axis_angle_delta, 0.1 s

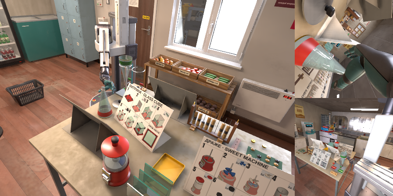R 398 699 140, 80 60 0, -60 79 10, 93, tips 15 -10 122, 21 104 119, 4 105 123, -12 105 120, -28 101 98. Base. Camera 878 1736 845, -55 -63 -55, -78 62 7

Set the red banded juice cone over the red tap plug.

position: -0.2 2.3 -0.1; rotation: -0.79 -0.60 0.14 5.2; thumb: 0.0 0.0 0.0; index: 0.0 -0.1 0.0; middle: 0.0 0.0 0.0; little: 0.0 0.0 0.0
base: 0.0 0.0 0.0
